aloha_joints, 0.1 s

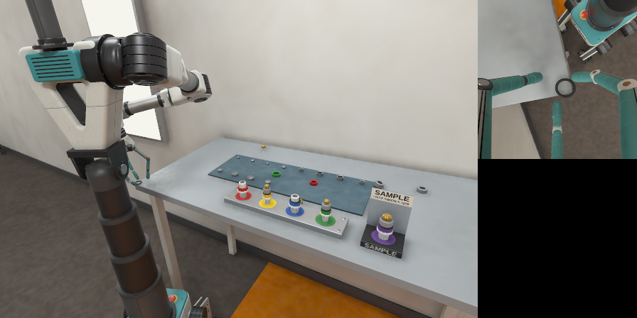R joints 70 5 -104 105 -115 90 173, 285 85 19, 6 -16 -99, -35 92 -17, 52, tips 0 -33 200, 28 16 199, -28 16 200. Torso joints 506. Base. Camera -649 -550 561, 89 18 -42, 16 -98 -8
[1.230, 0.093, -1.812, 1.826, -2.001, 1.569, 3.019, 0.29, 0.000, -0.033, 0.200, 0.028, 0.016, 0.199, -0.028, 0.016, 0.200, 0.506, 0.000, 0.000, 0.000]

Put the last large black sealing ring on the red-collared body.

[1.223, 0.094, -1.819, 1.821, -2.010, 1.563, 3.017, 0.30, 0.000, -0.032, 0.199, 0.028, 0.016, 0.199, -0.028, 0.016, 0.200, 0.506, 0.000, 0.000, 0.000]
